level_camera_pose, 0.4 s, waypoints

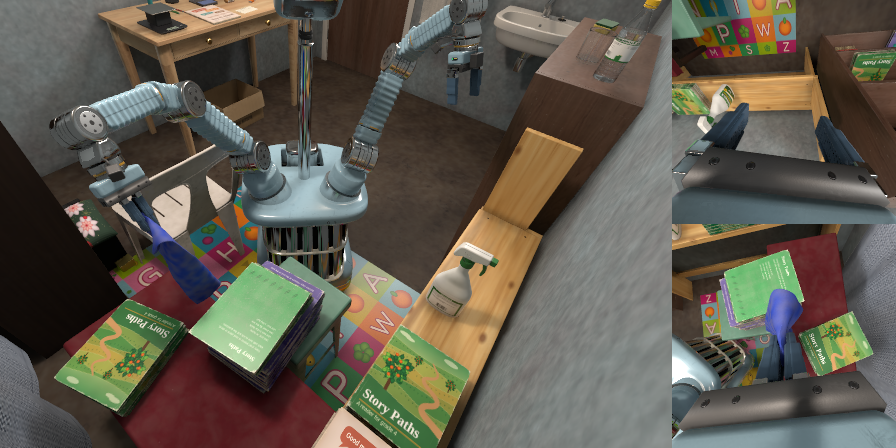R -373 591 518, 41 86 -30, -59 0 -81, 10. L 410 465 967, 21 94 -27, 79 0 61, 94. Camera 1476, 5 73 68, 100 -7 0
R407648380541586470441500419010 L603616492521594473579500561094

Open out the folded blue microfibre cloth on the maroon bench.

R407648380541586471442500419005
